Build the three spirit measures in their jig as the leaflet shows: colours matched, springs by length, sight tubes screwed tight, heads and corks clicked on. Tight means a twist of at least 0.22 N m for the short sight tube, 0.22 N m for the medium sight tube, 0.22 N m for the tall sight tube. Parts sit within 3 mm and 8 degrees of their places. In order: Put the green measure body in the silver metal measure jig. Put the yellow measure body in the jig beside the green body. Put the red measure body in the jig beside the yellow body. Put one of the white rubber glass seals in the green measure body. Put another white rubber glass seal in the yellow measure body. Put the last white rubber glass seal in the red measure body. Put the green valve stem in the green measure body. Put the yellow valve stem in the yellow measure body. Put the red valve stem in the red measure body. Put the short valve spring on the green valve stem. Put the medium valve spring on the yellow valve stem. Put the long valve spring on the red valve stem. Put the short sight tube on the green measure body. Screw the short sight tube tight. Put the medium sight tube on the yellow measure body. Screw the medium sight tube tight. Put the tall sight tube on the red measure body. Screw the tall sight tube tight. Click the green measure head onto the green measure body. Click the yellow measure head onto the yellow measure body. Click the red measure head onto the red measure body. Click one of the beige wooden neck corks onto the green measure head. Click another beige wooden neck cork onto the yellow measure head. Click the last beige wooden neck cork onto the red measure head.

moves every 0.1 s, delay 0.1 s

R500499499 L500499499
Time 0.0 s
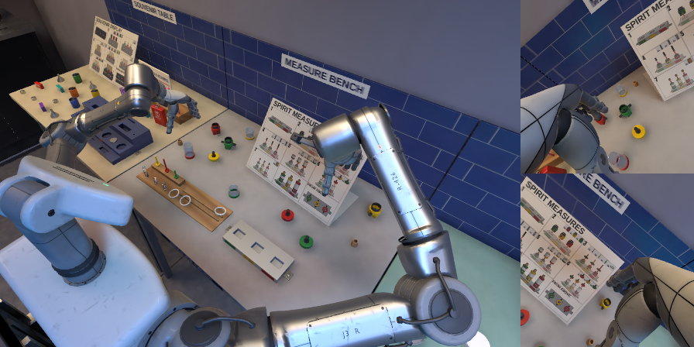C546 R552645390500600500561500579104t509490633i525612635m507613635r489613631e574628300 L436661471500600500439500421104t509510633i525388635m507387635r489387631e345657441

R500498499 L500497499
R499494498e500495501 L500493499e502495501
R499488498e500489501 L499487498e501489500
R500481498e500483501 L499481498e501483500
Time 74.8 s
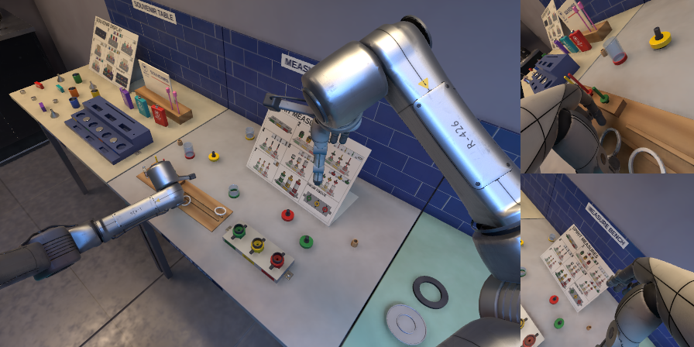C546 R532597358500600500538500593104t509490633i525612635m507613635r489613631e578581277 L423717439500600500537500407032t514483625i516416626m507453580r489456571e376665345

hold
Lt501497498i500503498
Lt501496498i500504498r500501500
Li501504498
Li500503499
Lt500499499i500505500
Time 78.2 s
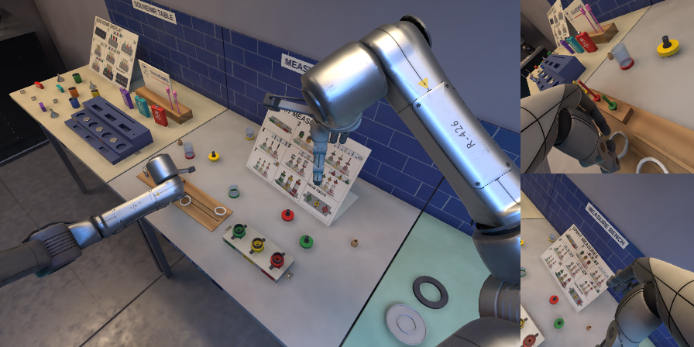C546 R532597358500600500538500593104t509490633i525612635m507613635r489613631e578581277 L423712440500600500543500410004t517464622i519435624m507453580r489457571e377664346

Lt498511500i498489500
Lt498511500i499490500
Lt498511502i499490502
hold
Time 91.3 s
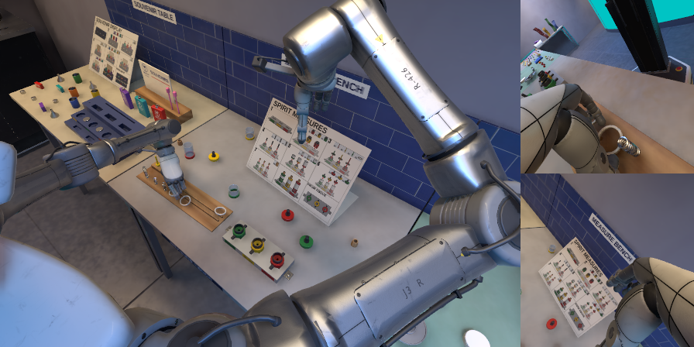C546 R527597387500600500535500594104t509490633i525612635m507613635r489613631e575581307 L423719440500600500454500589029t515481623i516418623m507453580r489456572e381637391

hold
L499500500498501499500
L499500499496501498500
L500498497
L500497495499500500500
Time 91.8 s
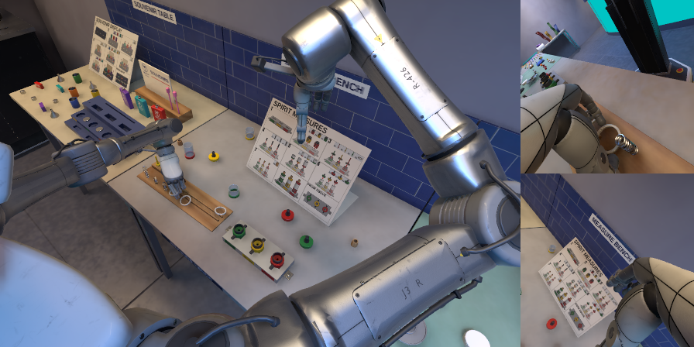C546 R527597387500600500535500594104t509490633i525612635m507613635r489613631e575581307 L423719441502600497455503589029t515481623i516418623m507453580r489456572e390634392

hold
Lt500500499
hold
hold
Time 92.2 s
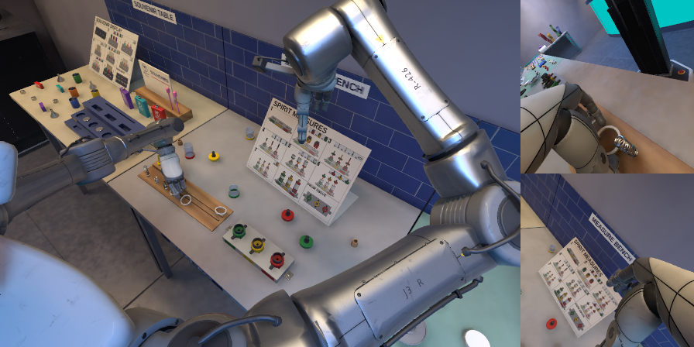C546 R527597387500600500535500594104t509490633i525612635m507613635r489613631e575581307 L423719441502600496455504589029t515481622i516418623m507453580r489456572e393634392

hold
Lt500498500i500503500
Lt501496500i501505500
hold
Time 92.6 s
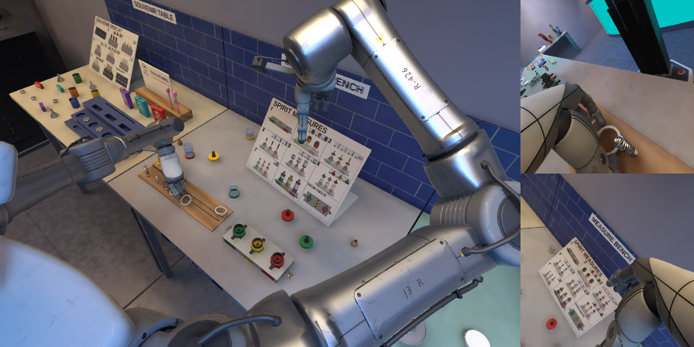C546 R527597387500600500535500594104t509490633i525612635m507613635r489613631e575581307 L423719441502600496455504589028t515480622i516419623m507453580r489456572e393634392

Lt501496500i501505500
Li500505500
Lt500501501i500501500
Lt500498500i500503499m500500499r500500499
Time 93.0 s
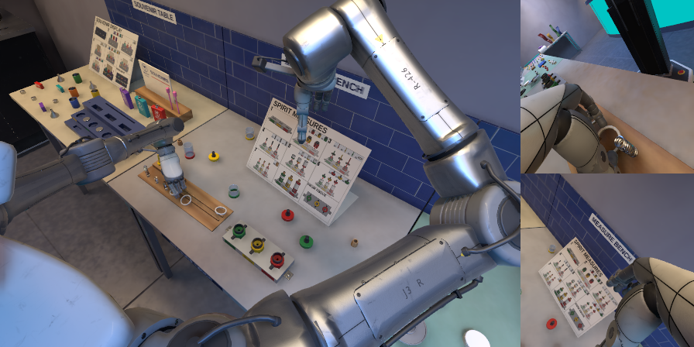C546 R527597387500600500535500594104t509490633i525612635m507613635r489613631e575581307 L423719441502600496455504589022t515477622i517424624m507453580r489456572e393634392

Lt500495499i501505498m500500496r500500497
Lt500494499r500500497
Lt500493499i501505499m500500497r500500497
L498498495t500494499m500500497r500500497
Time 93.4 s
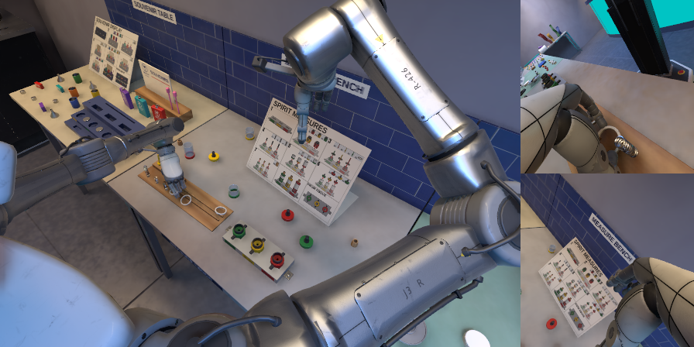C546 R527597387500600500535500594104t509490633i525612635m507613635r489613631e575581307 L423719441502600496455504589021t515476622i517425623m507453577r489456569e393633392

Lt500494499i500505499m500500497r500500497e508497501
Lt500494499m500500497r500500497
Lt500495499i501506499m500500497r500499497
L499497495e497502501
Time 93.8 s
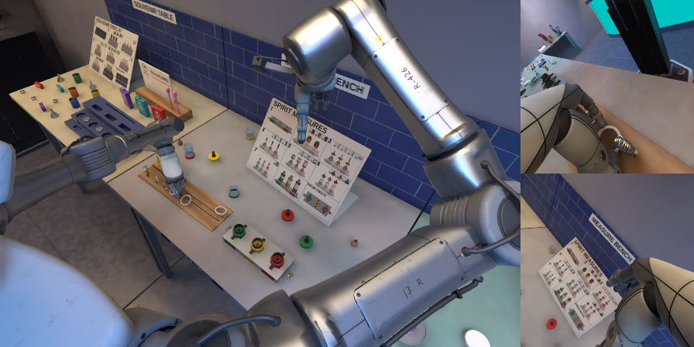C546 R527597387500600500535500594104t509490633i525612635m507613635r489613631e575581307 L423719441502600496455504589021t515476622i517425623m507453573r489456565e394633392

L499493496t500494499m500500497r500499497e485503501
L498489495e476503503
L498487495t500494499i500505499m500499497r500499498e480501502
L498487495
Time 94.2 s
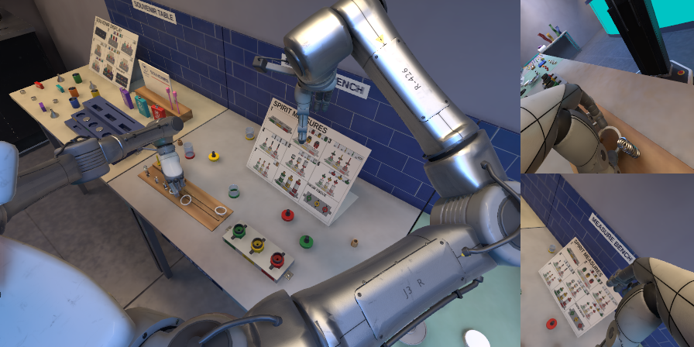C546 R527597387500600500535500594104t509490633i525612635m507613635r489613631e575581307 L423717441501600496455504589021t515476622i518425623m507452570r489455562e387634392

L499488496
L499489497
hold
hold
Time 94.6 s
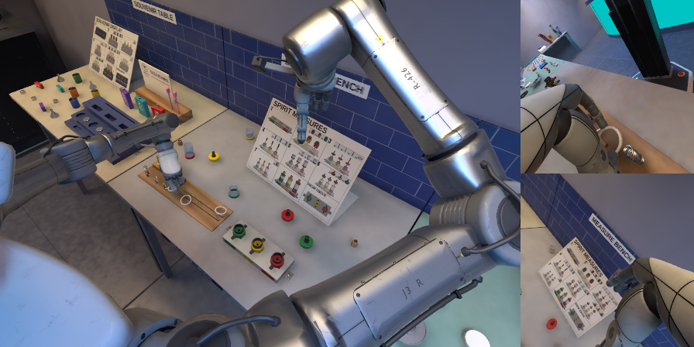C546 R527597387500600500535500594104t509490633i525612635m507613635r489613631e575581307 L423713440502600496455504589021t515476622i517425623m507451568r489454561e380634393

hold
hold
L503488495500498500500
L508479492500495501500
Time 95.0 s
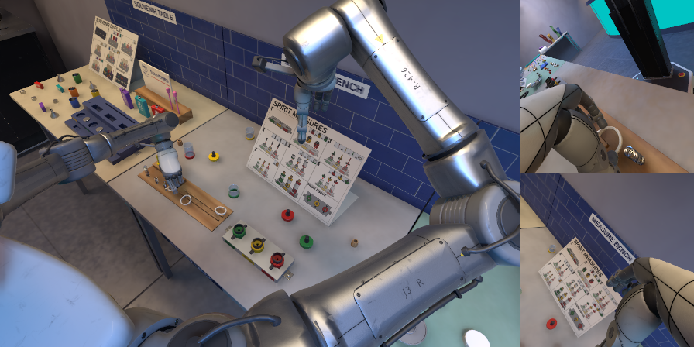C546 R527597387500600500535500594104t509490633i525612635m507613635r489613631e575581307 L423713440502600496455504589021t515476622i517425623m507451568r489454561e380634393

L517478485500489502500
L527485478499484502500
L533490474499482502500
L535492473499481502500e489509494
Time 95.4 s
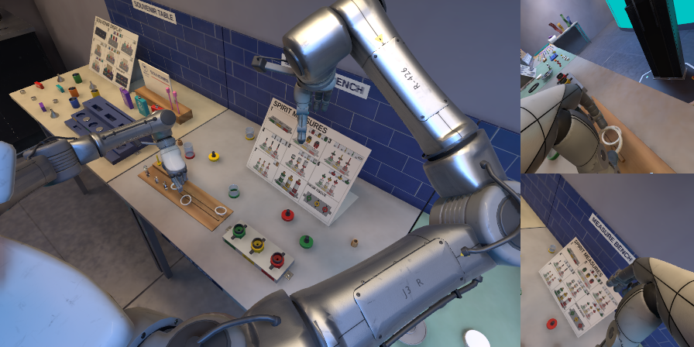C546 R527597387500600500535500594104t509490633i525612635m507613635r489613631e575581307 L430705435499600496443503582021t515476622i517425623m507451568r489454561e369635392

L535494473499480503500e492508495
L534495474499480503500
L534494474499481502500
L534494474499481502500
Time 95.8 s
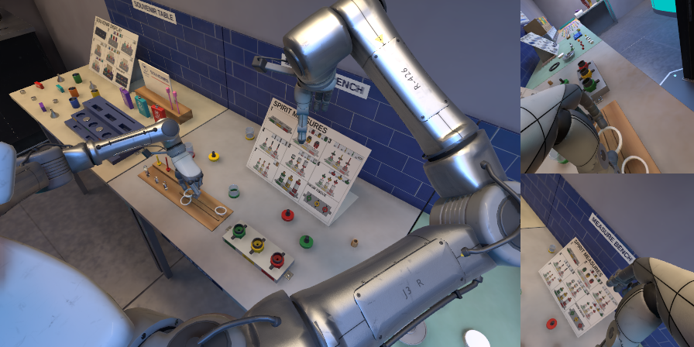C546 R527597387500600500535500594104t509490633i525612635m507613635r489613631e575581307 L444703424495600495423500564021t515476622i517425623m507451568r489454561e364639389

L534495474499480502500
L535495474499480502500
L535495474500481503500
L535495474500481503500t500493498r500499499
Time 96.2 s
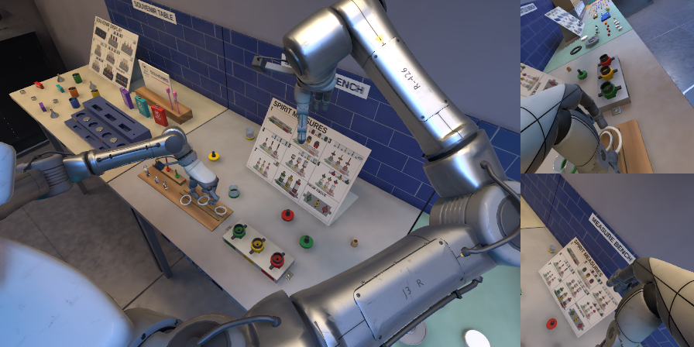C546 R527597387500600500535500594104t509490633i525612635m507613635r489613631e575581307 L458701414493599492408497540021t515476622i517425623m507451568r489454561e365643387

L534494474500481503500
L534494474500481502500
L534494474500481502500
L534495474500481503500
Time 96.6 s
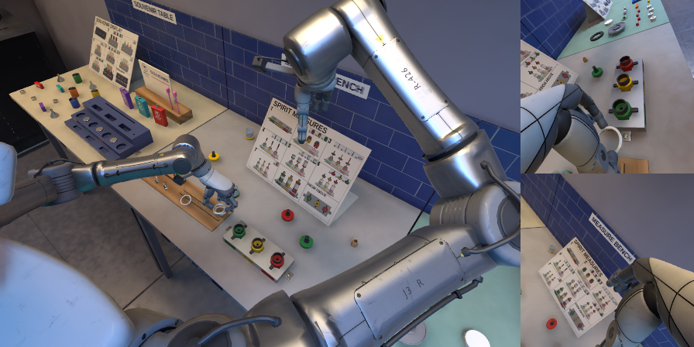C546 R527597387500600500535500594104t509490633i525612635m507613635r489613631e575581307 L472699404490599489401492514021t515476622i517425624m507451568r489453560e370648384

L532501475500482503500
L528507478500484503500
L518515486500489501500
L507519494
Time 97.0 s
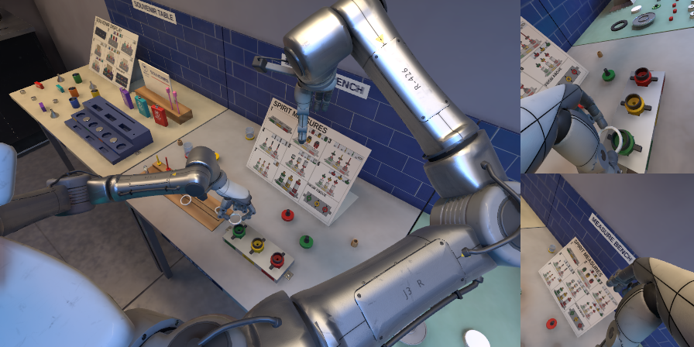C546 R528597387500600500535500594104t509490633i525612635m507613635r489613631e575581307 L485699394489598486401487489021t515476622i517425624m507451568r489453560e380654380

L499514498
L497505499t500494498i501504499
L498500500500500500500t500496499i500502500m500500502r500501502
Lt500497499m500501503r500502503
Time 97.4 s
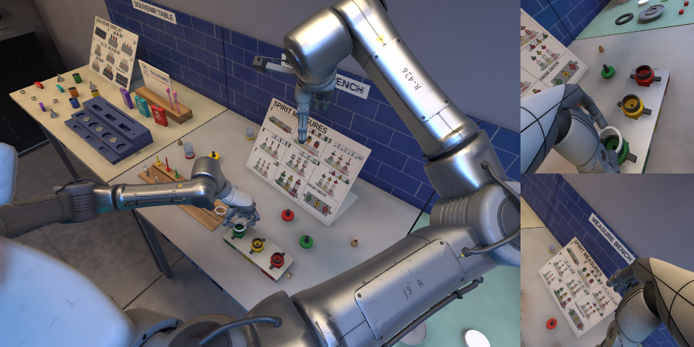C546 R527597387500600500535500594104t509490633i525612635m507613635r489613631e575581307 L487705392490598485402487484021t515476622i517425624m507451568r489453560e382657377

Lt500497499m500501504r500502504
Lt500497499
hold
L498500500
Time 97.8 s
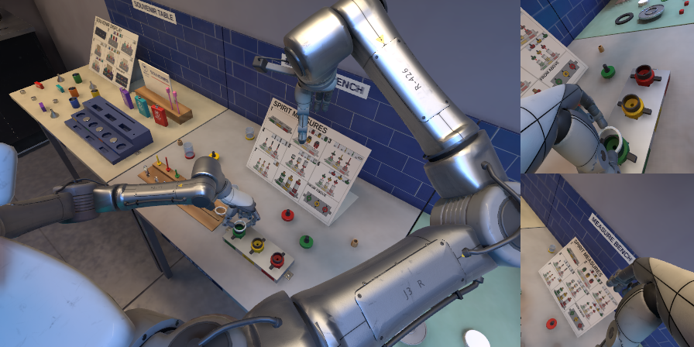C546 R528597387500600500535500594104t509490633i525612635m507613635r489613631e575581307 L488705392489598485402487484021t515476622i517424624m507453572r489455564e382657378

L498500501
hold
Lt500497500m500500501r500500501
hold
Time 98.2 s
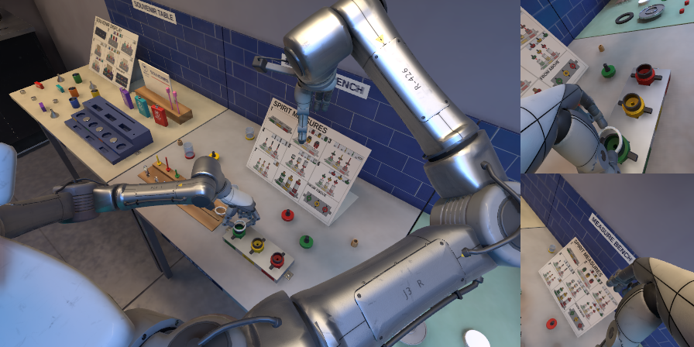C546 R528597387500600500535500594104t509490633i525612635m507613635r489613631e575581307 L487705393489598485402487484021t515476622i517424624m507453572r489455564e382657378

hold
L497499498505500500500
L496500496510500501500
L497501495513500502500
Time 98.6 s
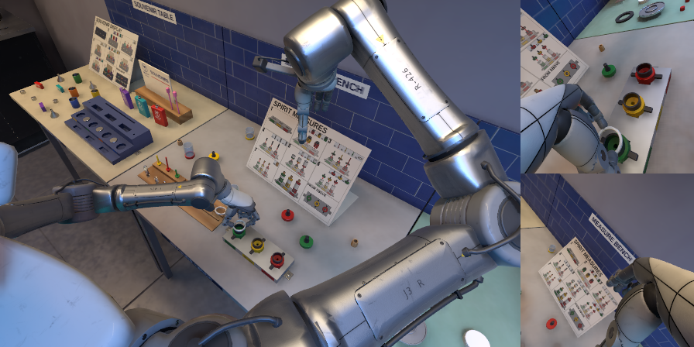C546 R528597387500600500535500594104t509490633i525612635m507613635r489613631e575581307 L487705393489599489402488484021t515476622i517425624m507453573r489455565e382657377

L499501496512500502500t500496499i501503499
L500503498507500501500t500495499i501504499r500500499
L499505499t500496499m500500499
L498503501501500500500t500495499
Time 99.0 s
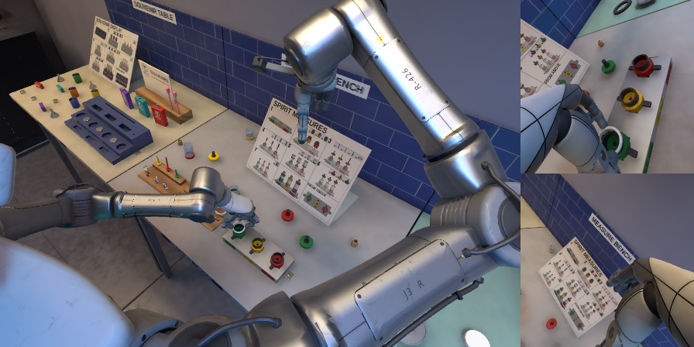C546 R528597387500600500535500594104t509490633i525612635m507613635r489613631e575581307 L487706392487599502402488482021t515476622i518425624m507453573r489455565e381659376

L498501502500500500500t500495499r500499499
L498501502495500499500
L499501501491500498500
L499501501489500498500t500494499i500505499m500500499
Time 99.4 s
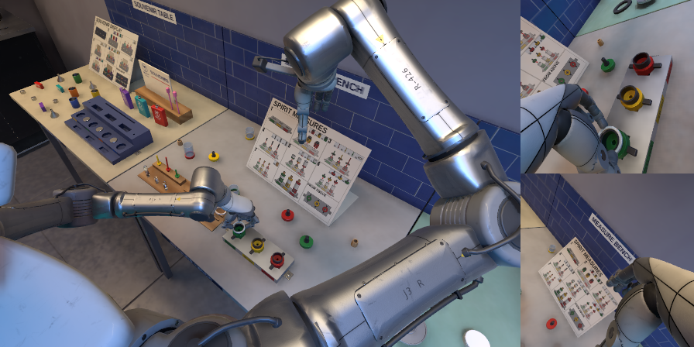C546 R528597387500600500535500594104t509490633i525612635m507613635r489613631e575581307 L486707393488599498402488483021t515476622i518425624m507453572r489454564e381659376

L499500500489500498500t500494499r500500499
L499499500492500498500t500495499
Lt500495498
L498499499
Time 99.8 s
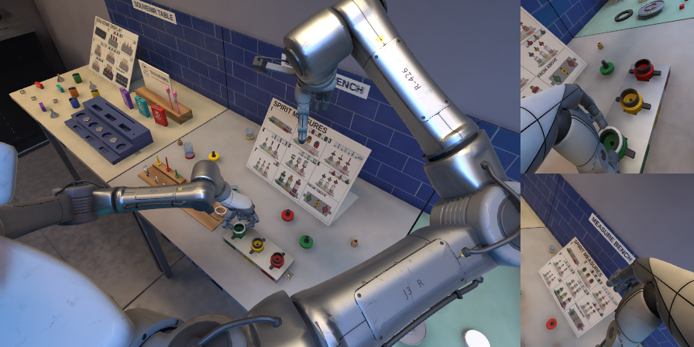C546 R528597387500600500535500594104t509490633i525612635m507613635r489613631e575581307 L487708393490598486402488484021t515476623i517425624m507453571r489454563e381658377

Lt500494498
hold
Lt500494499
L499501500
L499504500
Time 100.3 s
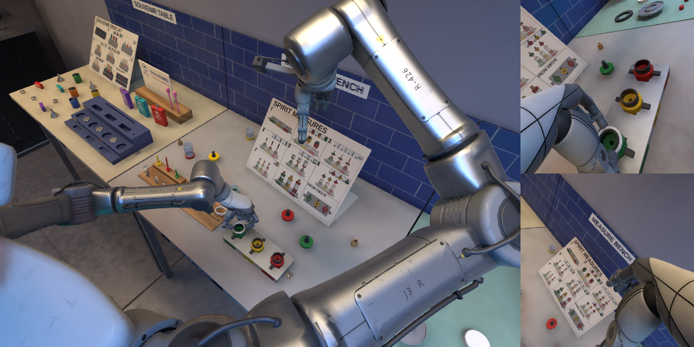C546 R528597387500600500535500594104t509490633i525612635m507613635r489613631e575581307 L487708392490598486402488484021t515476622i517425624m507453571r489454563e381658377

L499504499
hold
hold
hold
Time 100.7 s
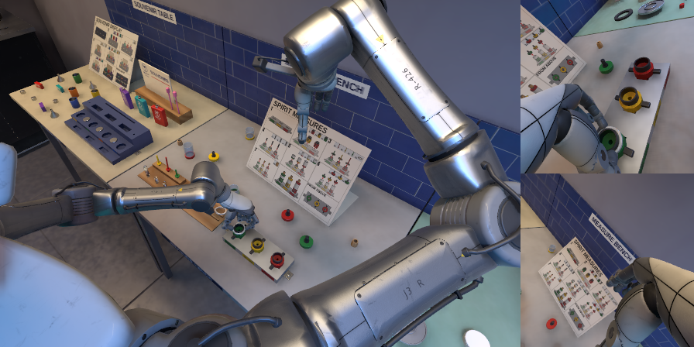C546 R527597387500600500535500594104t509490633i525612635m507613635r489613631e575581307 L487709393490598486402488484021t515476622i517425624m507453571r489454563e381658376

Lt500497499i501502499
Lt500501500i500501500
Li500499500
Lt500501500
Lt500501500i500498500
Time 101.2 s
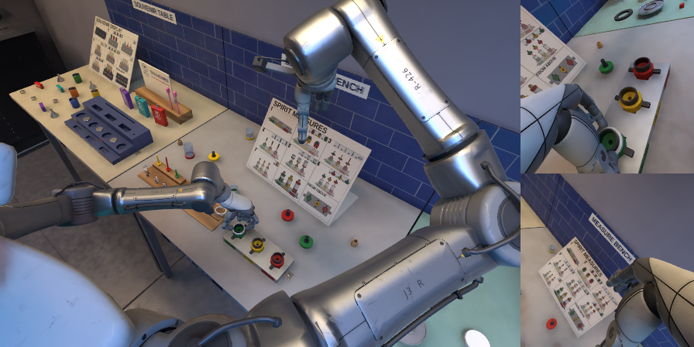C546 R528597387500600500535500594104t509490633i525612635m507613635r489613631e575581307 L487709393490598486402488484022t515477622i517424624m507453571r489454563e381659376

Lt500502500
Lt499505501i499494500m500500503r500501503
Lt499506502i499492501m500501506r500501505
Lt499504502m500500506r500501506
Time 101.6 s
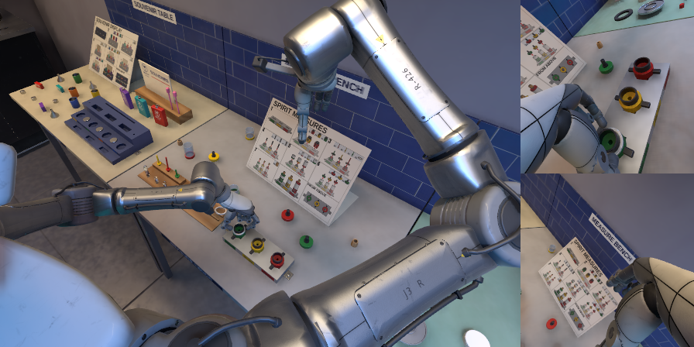C546 R528597387500600500535500594104t509490633i525612635m507613635r489613631e575581307 L487709393490598486402488484028t515481623i517420624m507453573r489455564e381659376

Lm500500505r500501505
L499493499m500500503
L499481499m500500502r500501502
L491471502r500500501
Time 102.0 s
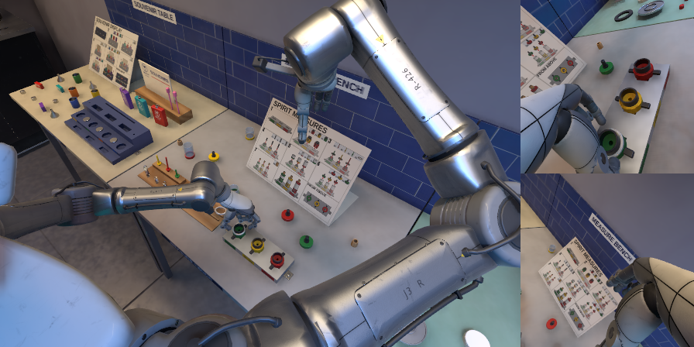C546 R528597387500600500535500594104t509490633i525612635m507613635r489613631e575581307 L487708392490598486402488484033t514483624i516415625m507453579r489456570e381658376

L478467505501501500500
L463474508
L450486511501502499500
L442496514501502499500
